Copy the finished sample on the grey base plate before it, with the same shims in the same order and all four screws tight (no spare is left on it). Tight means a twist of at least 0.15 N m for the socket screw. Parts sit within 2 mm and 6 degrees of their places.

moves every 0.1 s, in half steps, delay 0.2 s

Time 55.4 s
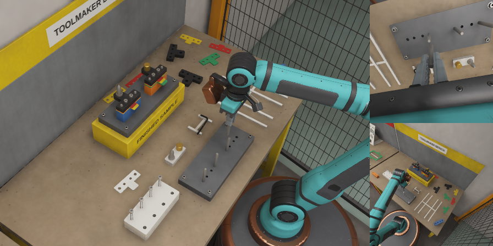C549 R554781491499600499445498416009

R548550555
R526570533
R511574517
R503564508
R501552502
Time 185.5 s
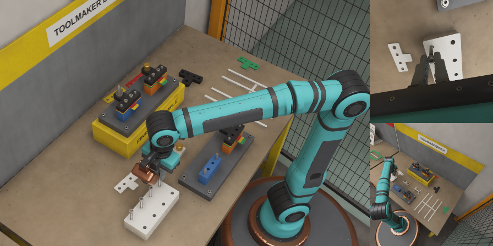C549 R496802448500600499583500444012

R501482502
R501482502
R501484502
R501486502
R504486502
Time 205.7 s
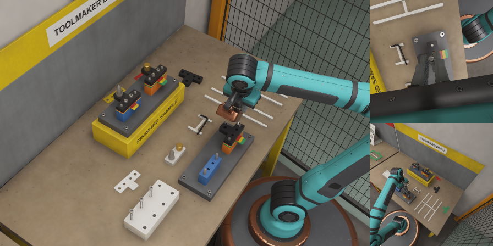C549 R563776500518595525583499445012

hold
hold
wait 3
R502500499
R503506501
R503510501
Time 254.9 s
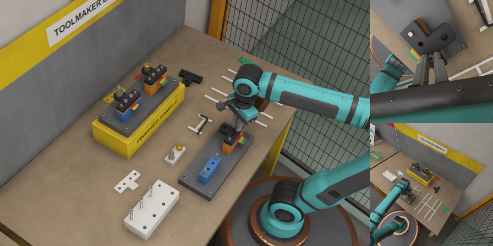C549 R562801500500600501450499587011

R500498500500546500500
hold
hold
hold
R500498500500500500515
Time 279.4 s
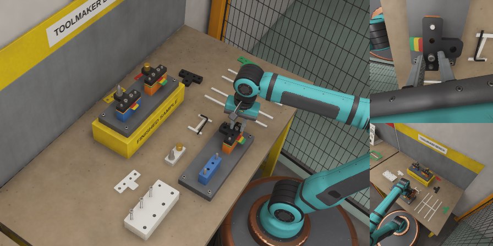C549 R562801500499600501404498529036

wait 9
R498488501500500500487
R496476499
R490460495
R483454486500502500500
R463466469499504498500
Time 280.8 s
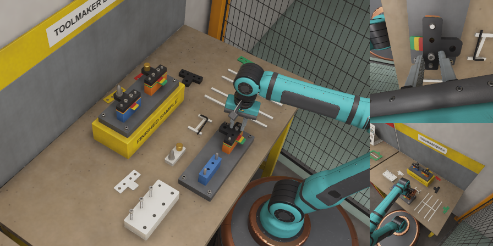C549 R562799500499600501404498529027

R441484451499508498500
R421496437499508498500
R412496430500510500500
R410496423498510501500
R411498419498510501500
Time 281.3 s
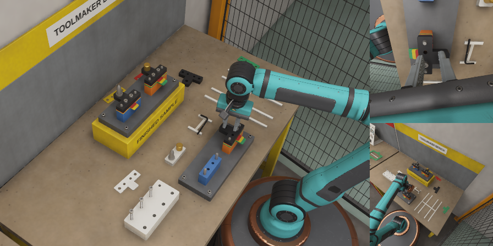C549 R552793492500600502406499533027

R411498419498510501500
R412498419498510501500
R410496420498510501500
R410496419498512501500
R408498419498512501500
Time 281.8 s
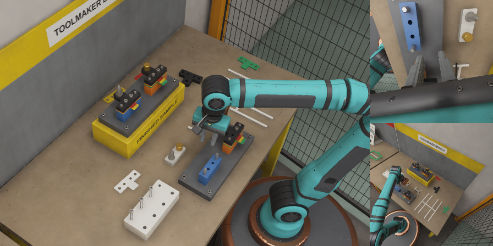C549 R532792476500600502408499540027

R407502420498510501500
R406504420498510501500
R408504419498510501500
R411502419498510501500
R414500420498510501500
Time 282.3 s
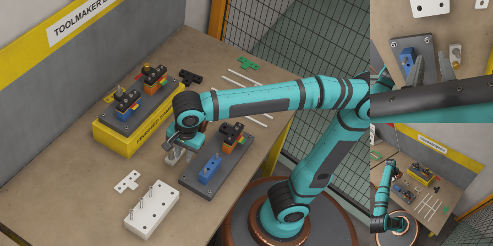C549 R512792458500600502412499547027

R419502424498510501500
R426510435498508501500
R448528455498506501500
R471546473
R492550488
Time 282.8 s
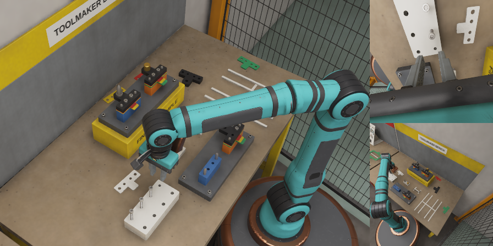C549 R493793441500600502416500554027

R499544496
R503532501
R501522502
hold
hold
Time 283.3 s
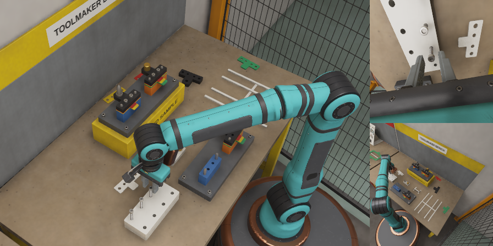C549 R489803437500600501417500555027

R503498501
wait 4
R504496502
hold
R504496502
hold
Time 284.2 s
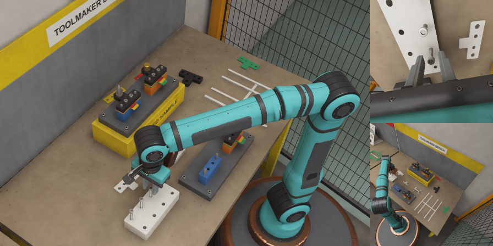C549 R489805437500600501417500555027

hold
R503496501
R503494501
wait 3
R503496501500500500473
hold
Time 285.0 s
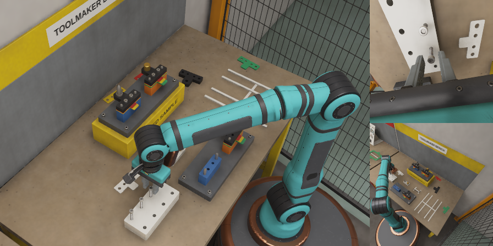C549 R489805437500600501417500555027

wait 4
R501496502
R503492501
R503486501
R503484501
R503484501
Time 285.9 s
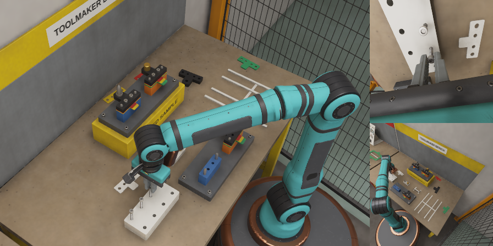C549 R489804437500600501417500555012

R503484501
R503482501
R503482501
R503482501
R503482501
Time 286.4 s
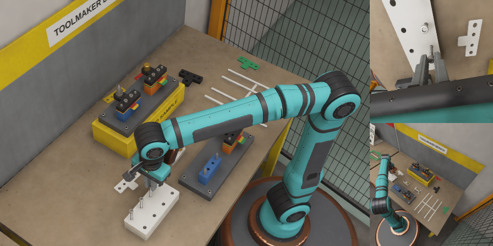C549 R489801437500600501417500555012

R503482501
R503482501
R503482501
R503482501
R502484503
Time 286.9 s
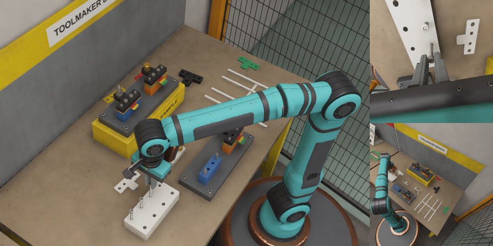C549 R489798437500600501417500555012

R502484503
R504484502
R503482501
R503486501
R503490501
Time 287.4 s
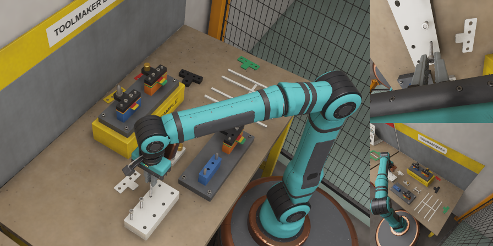C549 R489795437500600501417500555012

hold
hold
hold
R503486501
R502472499
R500452500
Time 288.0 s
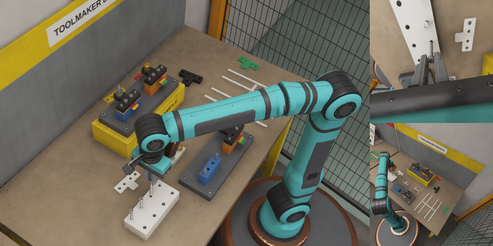C549 R489793437500600501417500555012

R501436502
R512424511
R528422525
R557444546
R579472565
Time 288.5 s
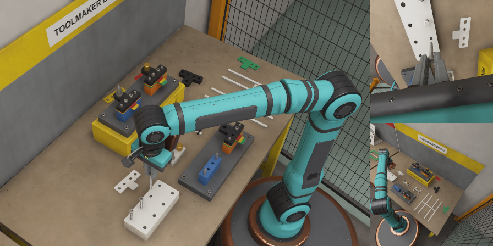C549 R489783438500600501417500555012

R596492576
R601498580
R601500580
R601500580
R599500581
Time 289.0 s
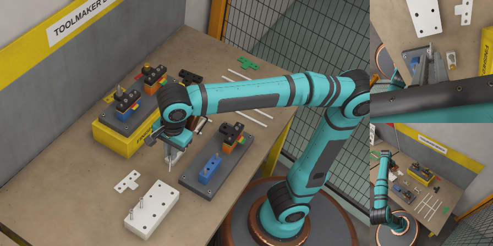C549 R505776451500600500417500555012

R599500581
R598498584
R598494584
R599494581
R599494578
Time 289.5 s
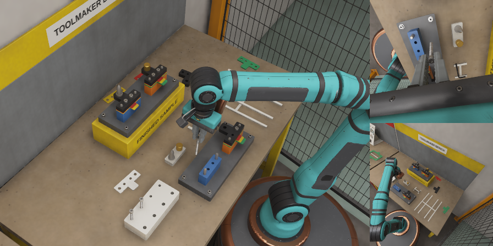C549 R527777469500600500417500555012

R594496574
R586496568
R572500558
R561502546
R545510532
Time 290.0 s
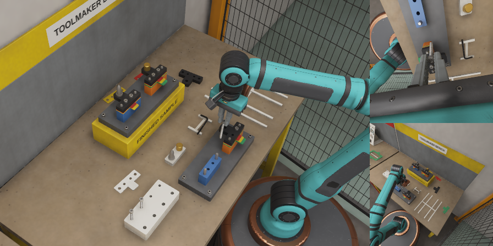C549 R548776486500600500417500555012

R533516521
R517518511
R508516504
hold
hold
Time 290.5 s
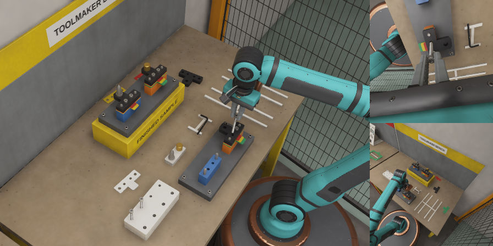C549 R558779493500600501417500555012

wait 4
R499500498
hold
R499500498
hold
hold
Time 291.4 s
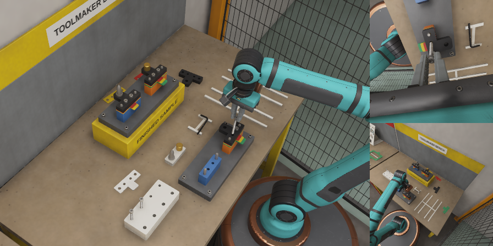C549 R558780493500600501417500555012

R500500500
R501502502
R504504502
R504506502
R501506502
R501506502
R501506502
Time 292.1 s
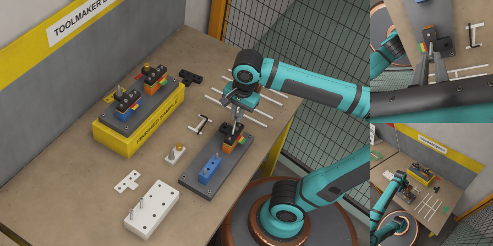C549 R558781494500600501417500555012

R501506502
R500508500
R499508498
R499508498
R500508500
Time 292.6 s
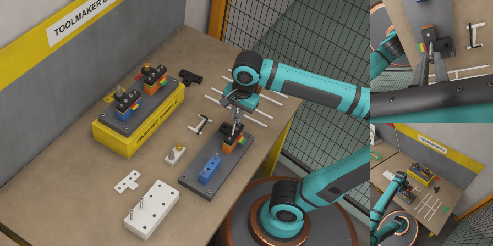C549 R558783494500600501417500555012

R500506500
hold
hold
hold
R502500499
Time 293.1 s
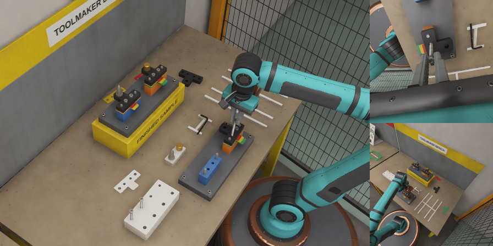C549 R558785494500600501417500555012

R502502499
R502506499
R502506499
R502506499
R502504499
R502506499
R502506499
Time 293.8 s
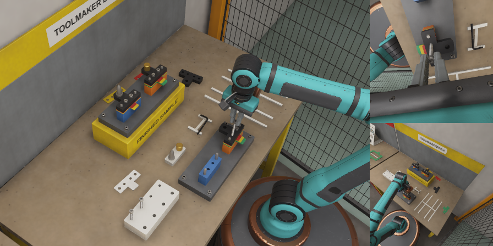C549 R558786494500600501417500555012

R501508502
R501508502
R500508500
R502506499
R502506499
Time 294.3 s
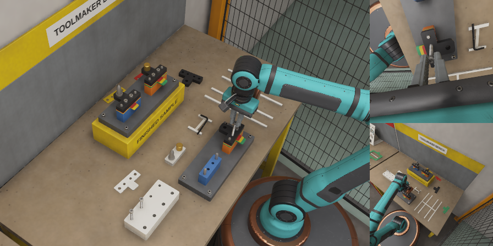C549 R558788494500600501417500555012

R502506499
R499506498
R499504498
R500504500
R502506499
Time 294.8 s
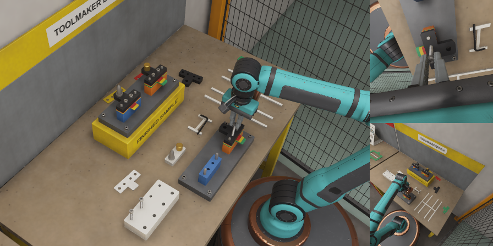C549 R558790494500600501417500555012

R502508499
R502508499
R500508500
R499506498
R497506499
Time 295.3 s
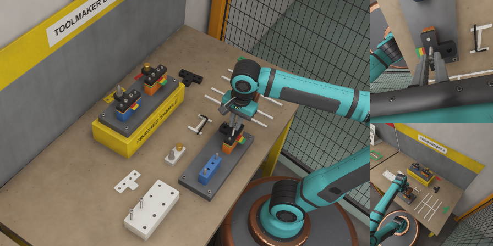C549 R558791494500600501417500555012

R500506500
R500506500
R500506500
R500506500
R500508500
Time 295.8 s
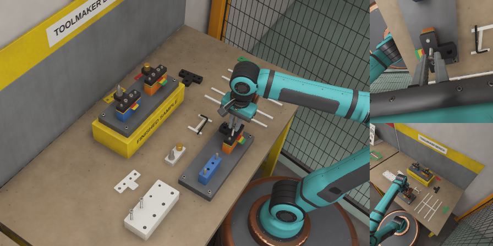C549 R558793494500600501417500555012

R503508501
R503506501
R503506501
R500508500
R500508500
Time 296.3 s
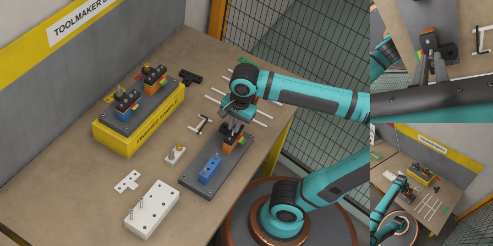C549 R558795494500600501417500555012

R500508500
R500506500
R502506499
R502506499
hold
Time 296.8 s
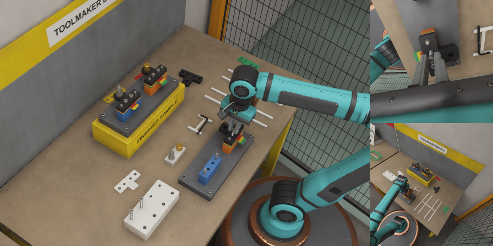C549 R558797494500600501417500555012

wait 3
R500500500
hold
R500502500
hold
R500502500
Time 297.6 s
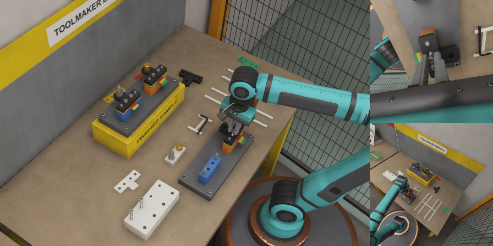C549 R558798494500600501417500555012

R500502500
R500504500
hold
R501504502
hold
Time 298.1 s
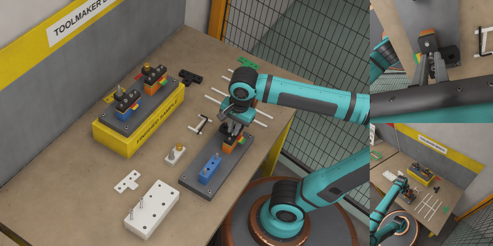C549 R558799494500600501417500555012

R502502499
R502502499
R500502500
R500502500
R498502501
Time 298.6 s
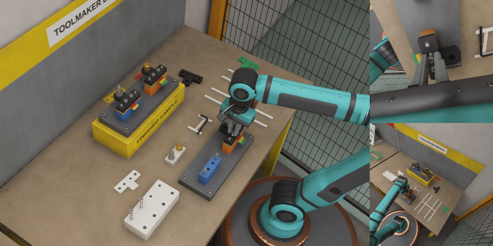C549 R558800494500600501417500555012

R500502500
R500502500
R500502500
R500504500
hold
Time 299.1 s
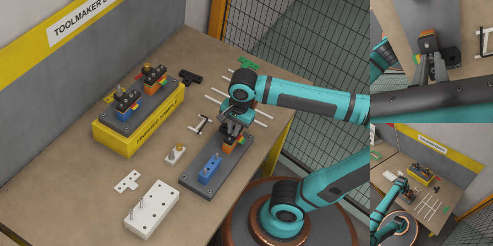C549 R558801494500600501417500555012

R498502501
R500498500500500500500
hold
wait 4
R498498501500540500500
R498498501500578500500
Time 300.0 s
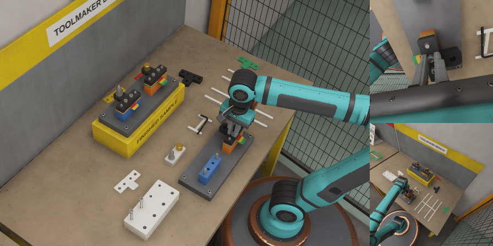C549 R558801494501600501417500555012

R497498500501606502500
R497498500501606501500
R497498500500574500500
R497498501500538500500
hold
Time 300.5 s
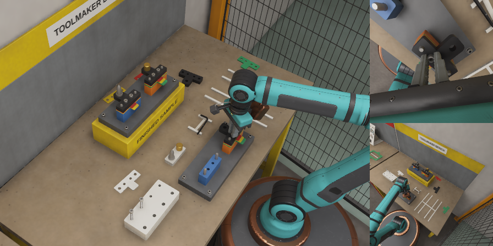C549 R558801494501600501463500593012

hold
hold
R500498500500500500500
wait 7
R500498500500500500514
R500498500500500500508
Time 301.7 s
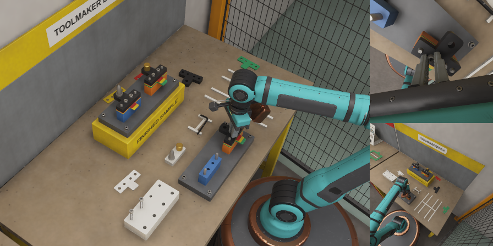C549 R558801494501600500472500596012

hold
hold
hold
R500500500499476502500
R498500499499438502500
R498498499500406500500
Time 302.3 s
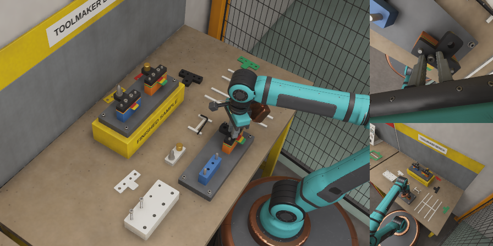C549 R558801494501600500472500596020

R498498499500392500500
R501498498500388500500
R501498499500388500500
R500498497500388500500
R501500497500388500500
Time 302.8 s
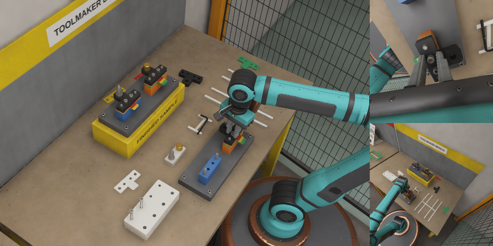C549 R558801494501600500420500559020

R499500498500410500500
R500498498500448502500
R500498500
hold
hold
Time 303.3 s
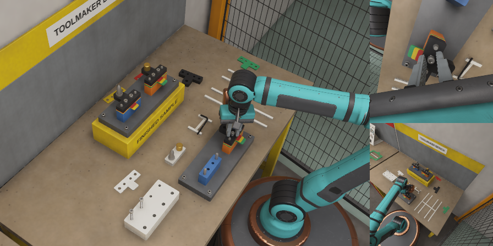C549 R557801493500600501400500490020

R500498498500500500480
hold
hold
hold
hold
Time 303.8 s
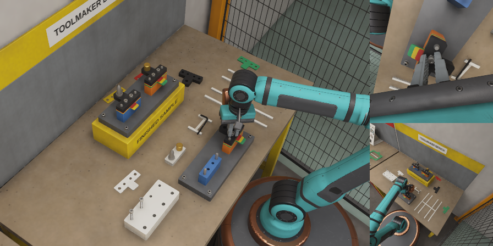C549 R558801493500600501401500489013

R500498500500524500500
R500498500500562500500
R500498500500594500500
R500498500500610500500
R500498500500612500500
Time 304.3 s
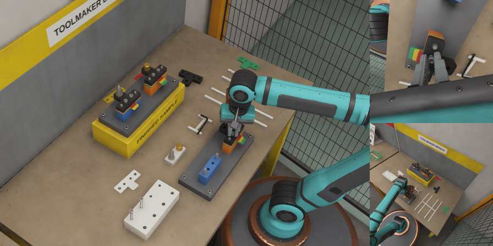C549 R558801493500600501401500511012

R500498500500612500500
R502500499500612500500
R502500499500614500500
R501500498500590500500
R501500498500552500500
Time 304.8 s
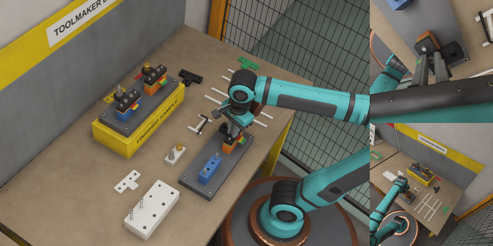C549 R557801494500600501444500583012

hold
hold
hold
R502500499500498500514
R502500499500498500508
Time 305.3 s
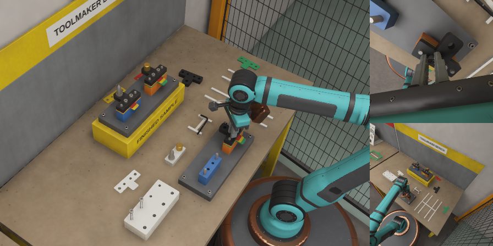C549 R557801494500600501472499596012

R501498498
R501498498500476500500
R501498498500438500500
R502498501500406500500
R502498501500392500500
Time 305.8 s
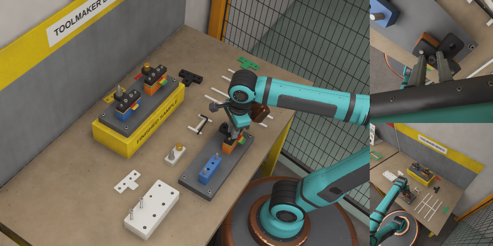C549 R558801493500600501465499593020

R500498500500388500500
R501498499500386500500
R500498500500386500500
R500498500500388500500
R500498500500412500500
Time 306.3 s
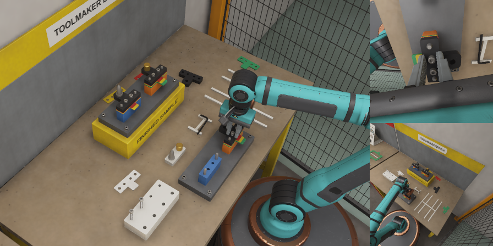C549 R558801493500600501407500537020

R500500500500448500500
hold
hold
hold
R502498500500502500480
